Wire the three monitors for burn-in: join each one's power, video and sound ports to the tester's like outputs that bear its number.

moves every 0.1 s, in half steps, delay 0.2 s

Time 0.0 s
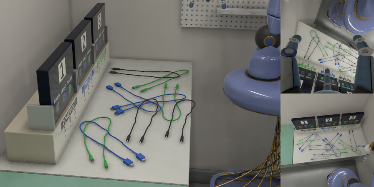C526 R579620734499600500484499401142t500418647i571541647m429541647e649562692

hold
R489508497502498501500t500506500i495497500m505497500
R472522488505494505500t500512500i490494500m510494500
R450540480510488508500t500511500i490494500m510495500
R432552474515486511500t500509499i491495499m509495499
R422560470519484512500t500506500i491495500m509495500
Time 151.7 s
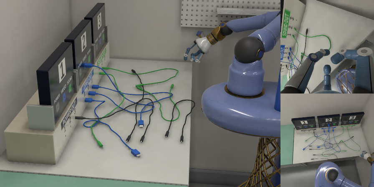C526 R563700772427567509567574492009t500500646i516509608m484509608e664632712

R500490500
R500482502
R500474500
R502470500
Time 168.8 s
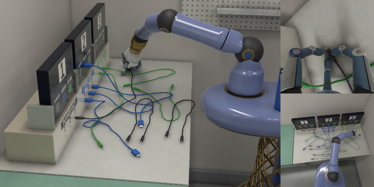C526 R487714772471585545546553429024t500480632i518510632m483510632e532624677

R520462466
R515476476
R508490490
R503496497
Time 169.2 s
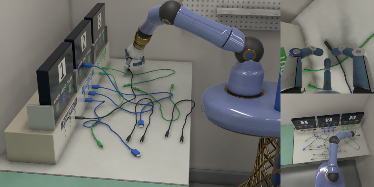C526 R491705765470584545546554430024t500480632i518510632m483510632e534612669

hold
hold
R495510512500508500500
R487520522500514500500
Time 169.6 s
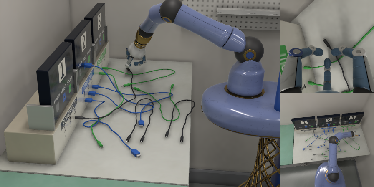C526 R492704764470585545546553429024t500480632i518510632m483510632e534612669

R483532529500516500500
R484536529500516500500
R489538521500510500500
R493534514500504500500
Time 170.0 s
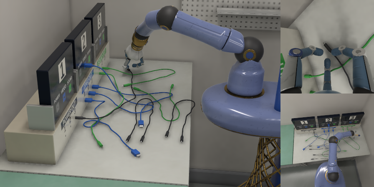C526 R489710769475585547540553425024t500480632i518510632m483511632e531619670

R498528509
R499520504
hold
hold
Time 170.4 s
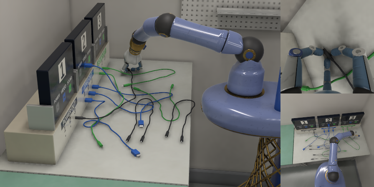C526 R488715771477585547537553424023t500480632i517509632m483509631e530628673

Ri500502502m500502502
hold
Rt500503500i498501502m501501502
R499512502t500505500i496500501m504499501
Rt500505500i496499501
Rt500504500i496500501m504500501
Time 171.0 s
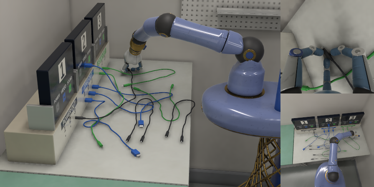C526 R488716771477585547537552423021t500482632i517508632m483508632e530628673

Rt500498500i495499500m505499500
Rt500499500i497500500m503500500
Rt500502499i496499497m504499497
R500504502t500504499
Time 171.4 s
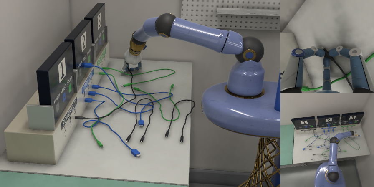C526 R488716771477585547537553424013t500484632i513505632m487505632e530628673

R499496502m504501498
R500488502
R500476502i495499497m504499498
R500468500i494498497m505498497
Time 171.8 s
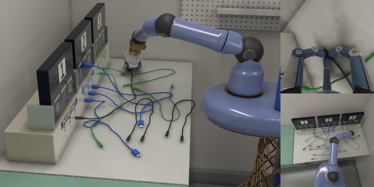C526 R488715772477585547537553424011t500486631i512505632m488505631e530628673

R500466500t500501499
R500478500t500502499i493497496m507498496
Ri493497495
Rt500502499i492497494m508498495
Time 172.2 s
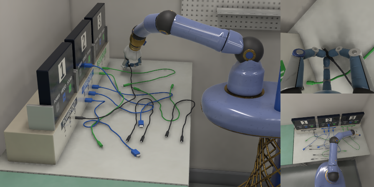C526 R488709772477585548537553424010t500487630i512505632m488505631e530625672

Rt500502499i491497494m509497495
Rt500502499i490496493m510497494
Rt500502499i489496492
Rt500502499m511497493
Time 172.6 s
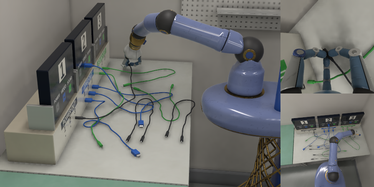C526 R488709772477585547537553424008t500489629i512505632m488504631e530624672

Rt500502499i488495491m512497492
Ri487495490m513497491
R500498498t500503500i486495490
R495490489i485495489m514496490
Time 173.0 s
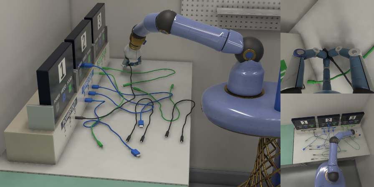C526 R488709772477585548537553424008t500490628i512505632m488504631e530624672

R490482478t500503500i484494488m515496489
R486474468502492501500i484494487m516496488e499478471
R485470465505480503500t500503499i483493486m517495487
R484464461507472504500i482493485
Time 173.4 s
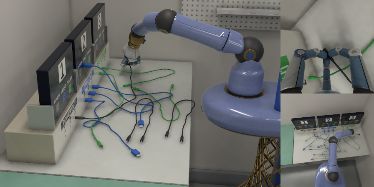C526 R486706768475584548539554425007t500491629i512505632m488504632e530621668

R481460457507466504500t500503499i481493484m518495486
R481458455507464504500t500504499m519495485
R481456457508462506500i480493483
R481454457506462509500e539438509
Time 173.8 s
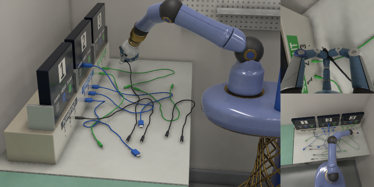C526 R482698760464581546551558437007t500491628i512505632m489504631e534611666

R482454459504464509500t500502500i481493484m519496485
R484456459504462507500i482494484
R484454461506462507500t500501501
R485454463504462509500
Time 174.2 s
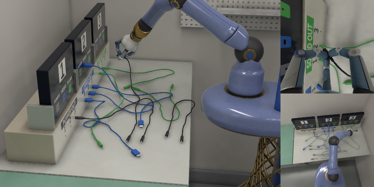C526 R478689751448576538562564455006t500492628i512505632m488504632e542597666

R480456462502462510500
R473460467502462510500
R464464472502464510500
R458476482500468508500t500500502i481494484m519497485
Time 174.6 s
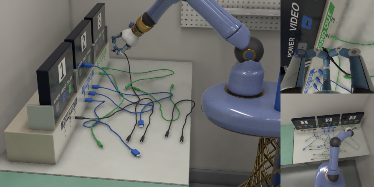C526 R473679742434572524567570476007t500492628i512505632m488504632e548590667

R457486492500474508500
R463494501500484506500
R470498503
R483500504500498500500
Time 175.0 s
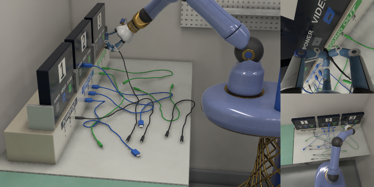C526 R464674738427567510567574491007t500491629i512505632m488504632e548591671

R492500502
Rt500499502i481494483m520497484
Rt500499503
Rm520498484
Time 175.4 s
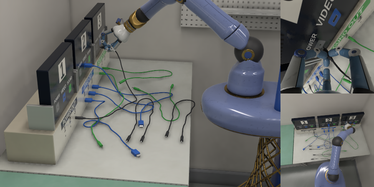C526 R461674739427567509567574492007t500491629i512505632m488504632e547594673

hold
Rm519498485
Rt500500501
Ri481495484m519499486
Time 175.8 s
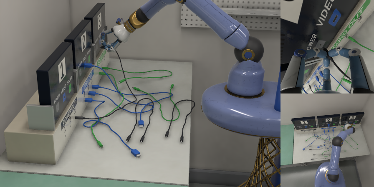C526 R461674739426567509567574492008t500490631i512505632m489505632e547594673

Rt500500501i482495484m518499486
hold
Ri482495485
Rm518499487
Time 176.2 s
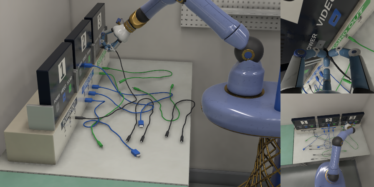C526 R461674739426567509567574492008t500489631i512505632m489505632e547594673

hold
hold
hold
R492500502501498506500m517498487
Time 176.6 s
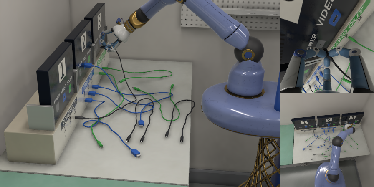C526 R461674739426567509567574492008t500489632i512505632m489506632e547594673

R484500504502496510500
R484500504500496508500
R490500502
R492500502500500500500
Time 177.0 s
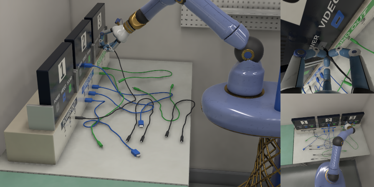C526 R459674739423564508564577494008t500489632i512505632m489506632e546595674

R490500502
Rt500501500i482496485
hold
hold
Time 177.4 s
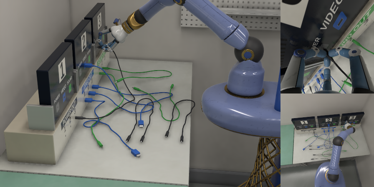C526 R457674740423564507563577494009t500489632i512506632m489506631e546596675

Ri481495485
Rt500501499m518497486
Ri481495484
R498498499500500502500t500504498i477493479m520494483
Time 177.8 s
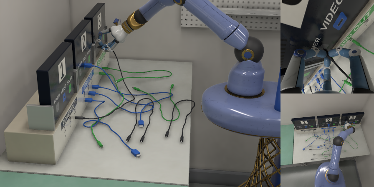C526 R457674740423564507563577494009t500489632i512506632m489506631e545596675

R494498500500500508500i476492478m521494482
R491498498501500514500t500505498i477493480
R489498499502500518500i478493481m521494483e497506505
R487498499502500518500
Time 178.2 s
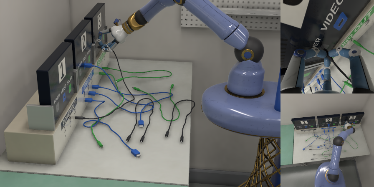C526 R457674740421561508560579494008t500489631i512506631m489506631e546596676

R484498500501500512500
R484498500502498508500t500503498
R485498499
R489498499500500502500
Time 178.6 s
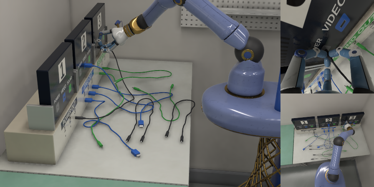C526 R455674740415552508552585495008t500491631i512507631m489507631e545598677

hold
hold
hold
R498498499i478493481
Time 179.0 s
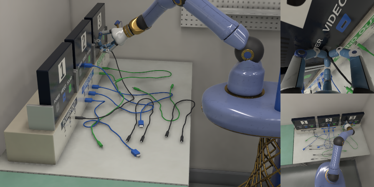C526 R455674740415552509552585495008t500491631i511507631m489507631e545598677

R503498497
R505498497
hold
hold
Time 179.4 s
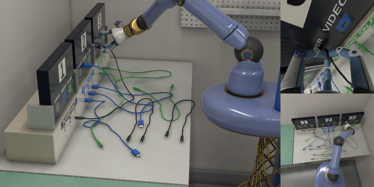C526 R455674740415552509552586495008t500490631i511506631m489506631e545597677

R502498500
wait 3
R502498500
hold
hold
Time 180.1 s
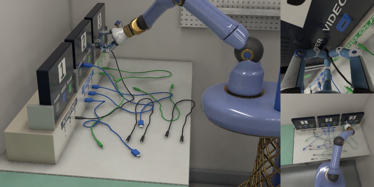C526 R455674740415552509552586495008t500490631i511506631m489506631e546597677

Rt500502499
Ri479492482m520493483
Rt500501499i489497492m511497493
Rt500500499i499500500m501500500
Rt500499500i501501500m499501500
Rt500498501i501501500
Rt500497501i502502500m499502500
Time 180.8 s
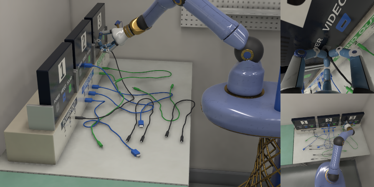C526 R455674740415552509552586496009t500490630i512506632m488506632e546597677

Rt500496500i502502499m498502499
R500500500t500490501i508505500m492505500
Rt500490501i506504501
Rm495503501
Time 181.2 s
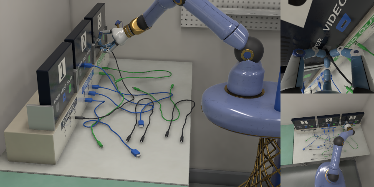C526 R455674740415552509552586496015t500486631i515508631m486508631e546597677

Rt500494502
Rt500495502
Rt500494502
Rt500494502
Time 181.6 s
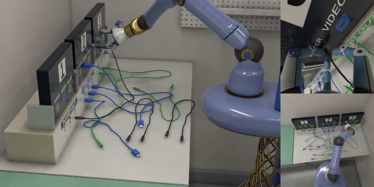C526 R456674740415552509551586496028t500480631i520512632m480512632e546597677

Rt500494503
Rt500494503
Rt500494503
Rt500496503
R500492498t500499501i499499500
R507484496t500504499i494496497m506497497
R523474494t500510495i488493492m512493493
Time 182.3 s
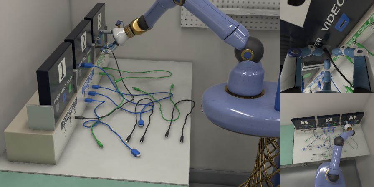C526 R456674740415551509551586496030t500478632i520512633m480512632e546597677

R542464494t500514492i483490488m517490488
R558460492t500511494i487493492m513492492
R568460491t500493505i508505507m492504507
R574462492
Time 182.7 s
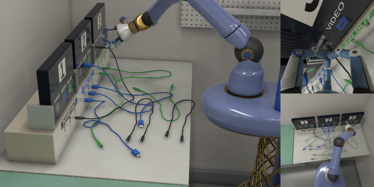C526 R462668738415551509551586496002t500489627i507503624m492504624e549592675

R577462493
R566466494m496503502
R554472495
R534482496
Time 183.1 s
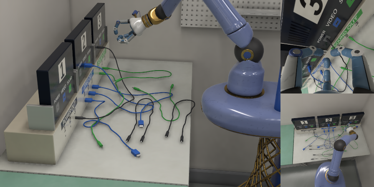C526 R479659737415551509551586496023t500480633i516510632m483509633e562579672

hold
R502498500
hold
hold
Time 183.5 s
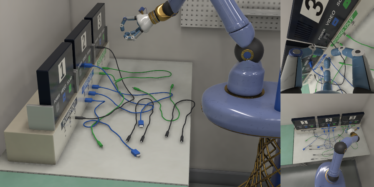C526 R484657736415552509551586496024t500480633i517510632m483510633e566577671

Rt500504502i500500503m500500502
Rt500518506i500501511m500500511
Rt500535505i500503519m503498519
Rt500545496i497503518m503498518
Rt500536490i494500510m503497511
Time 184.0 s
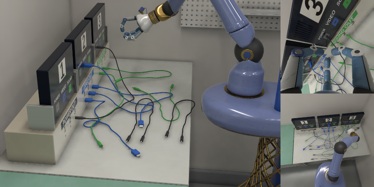C526 R484657736415552509552586496021t500486636i518510637m482510637e566577671

Rt500518492
Rt500503499i495498500m504497500
Ri497498499m501500499
Rt500493504i494495491m506497490
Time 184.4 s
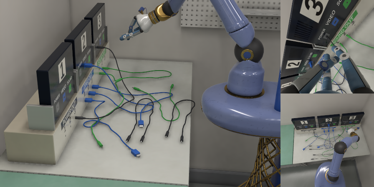C526 R484657736415552509552586496031t500531632i515513655m483509656e566577671

Rt500483509i495494474m503499473
Rt500473513i504498460m500501459
Rt500480509i509502466m492505465
Rt500483509i505505478
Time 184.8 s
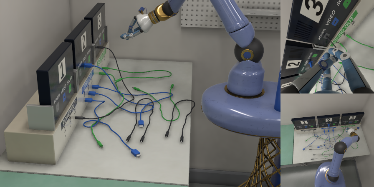C526 R484657736415552509552586496011t500523638i506506644m492504644e566577671

Rt500490504i501503489m498503492
Rt500494502i503502496m498502497
Rt500496501m499501498
R512508505500502498500
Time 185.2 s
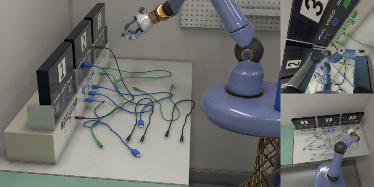C526 R484657736415552509552586496010t500504646i514508611m484508610e566577671

R530520511499504496500e496502501
R550534518497508495500
R565548523496512493500
R577560528498514492500
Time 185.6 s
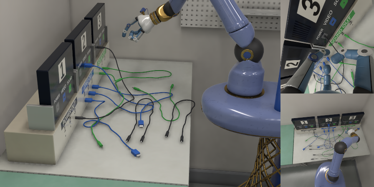C526 R487659737416553510553585494010t500500647i517509609m484509608e565577671

R582562531498514490500
R582562531496514491500
R582562531496516491500
R582562531498516492500
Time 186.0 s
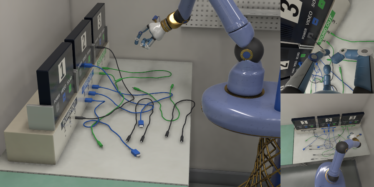C526 R502670743420557516556582488010t500500647i517509609m484509608e565578675

R580560532500516492500e485526532
R580560534498516492500e484530535
R578560532498516492500
R570562534498516492500
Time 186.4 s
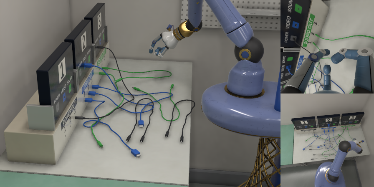C526 R520684750425562524559578479010t500500647i517509609m484509608e563583682

R558566533498516492500
R533562525500512494500
R510550516
R498530509500504498500
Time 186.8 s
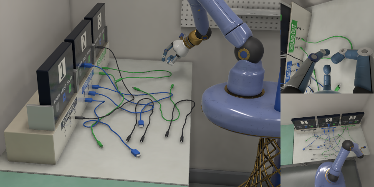C526 R535697757432566531560575471010t500500647i517509609m484509608e560591692

hold
R500502500
hold
hold
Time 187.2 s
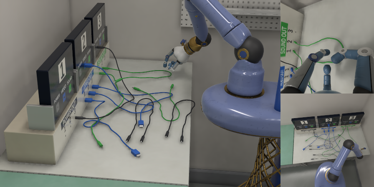C526 R536705760434567533560574469010t500500647i517509609m484509608e558597695

R500506500
R500518500
R500532500
R500540500
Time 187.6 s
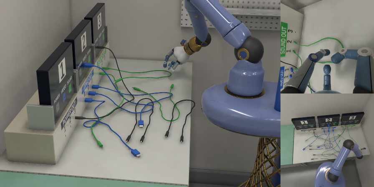C526 R536705760434567533560574469010t500500647i517509609m484509608e557597695

R500536500
R500524500
R500512500
R500506500
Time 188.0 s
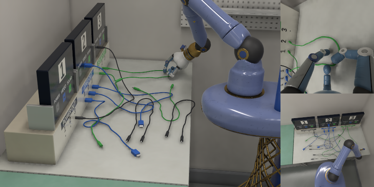C526 R536713760434567533560574469010t500500647i517509609m484509608e555603699

hold
hold
hold
hold
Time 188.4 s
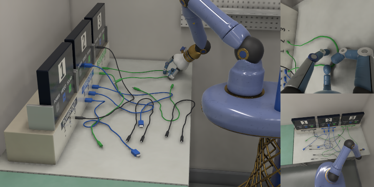C526 R536714760434567533560574469010t500500647i517509609m484509608e555604700

R505502505e496506501
R513502511
R521502517
R527500524
